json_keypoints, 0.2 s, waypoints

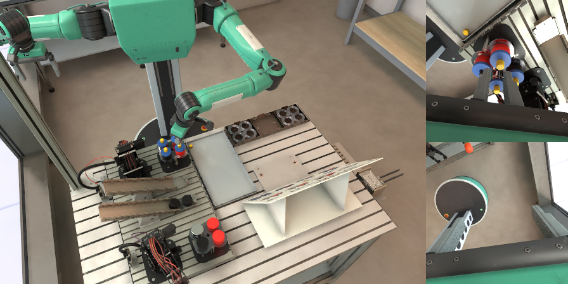R 295 -449 1169, -1 -1 -100, 0 -100 1, 110. L 549 10 977, -16 -21 -97, 81 -58 -1, 21. Base. Camera 1331 -14 1926, -61 12 -78, 21 98 -1
{"right": {"points": [296.1, -448.5, 1288.5, 294.7, -384.3, 1168.0, 294.7, -514.3, 1169.0]}, "left": {"points": [567.9, 34.5, 1092.7, 565.6, -2.2, 976.6, 532.3, 21.8, 976.9]}, "base": [0.0, 0.0, 0.000]}

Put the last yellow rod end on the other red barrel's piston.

{"right": {"points": [295.9, -448.2, 1288.6, 294.5, -384.1, 1168.1, 294.5, -514.1, 1169.1]}, "left": {"points": [551.8, 44.8, 1103.9, 554.3, 8.2, 987.8, 518.1, 27.7, 988.1]}}
